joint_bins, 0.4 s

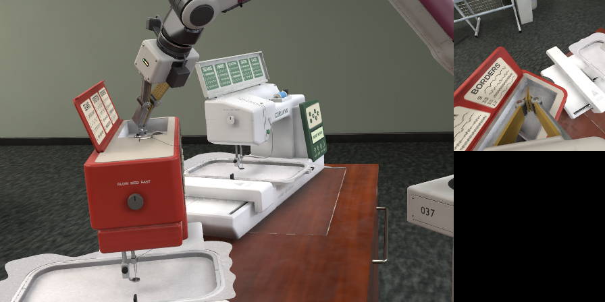R joints 19 33 78 -43 51 -103, 613 -363 304, 18 -62 -76, -96 -28 0, 0. Camera 998 704 467, -46 -86 -21, -87 49 -7

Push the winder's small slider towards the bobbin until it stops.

128 126 128 129 129 125 0
